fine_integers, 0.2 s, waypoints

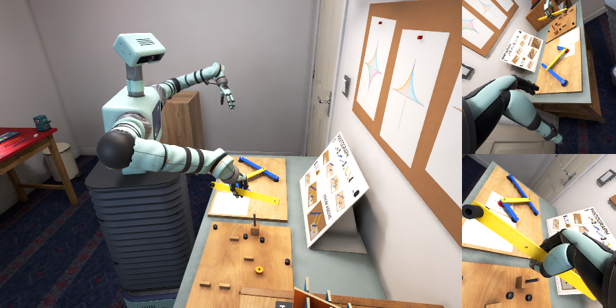R 410 -335 164, 0 0 -100, 72 69 -1, 0, tips 13 35 102, 17 47 104, 4 47 104. L 420 369 273, 0 0 -100, -50 87 0, 81, tips 13 10 103, 18 -89 104, 3 -90 105. Base. Camera 348 -1105 734, 5 88 -46, 100 -8 -5
40952,-33463,16389,-12278,-28900,77,0,1337,3469,10226,1737,4701,10396,386,4717,10427,42020,36855,27293,-8146,30320,53,8060,1277,1034,10331,1779,-8903,10426,345,-8953,10525,0,0,0

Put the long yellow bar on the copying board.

41532,-31883,16440,-10762,-29510,10,55,1353,3666,10151,1735,4565,10355,385,4677,10410,42027,36856,27281,-8147,30327,50,8060,1277,1030,10332,1780,-8899,10427,345,-8948,10526,7,-16,0
